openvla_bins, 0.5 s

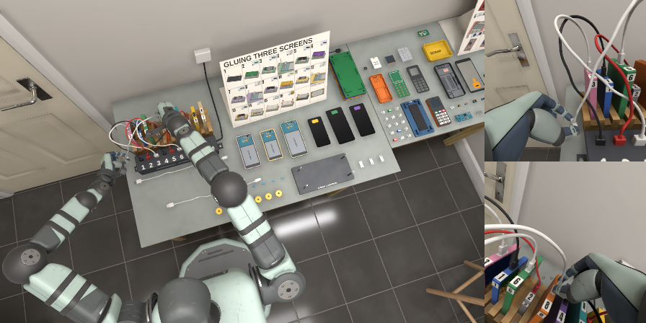R -291 -153 1141, -37 25 89, -22 -96 18, 0, tips 12 31 105, 13 48 105, 6 38 54, -8 36 48. L -433 -14 1180, 44 -19 88, 67 72 -18, 5, tips 12 -26 105, 14 -50 105, 6 -38 53, -8 -36 47. Base. Camera 1253, 2 -26 -96

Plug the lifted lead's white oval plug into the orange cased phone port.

128 128 128 128 128 128 0 128 128 128 128 128 128 128 128 128 128 128 128 128 128 128 128 128 128 0 128 128 128 128 128 128 128 128 128 128 128 128 128 128 128
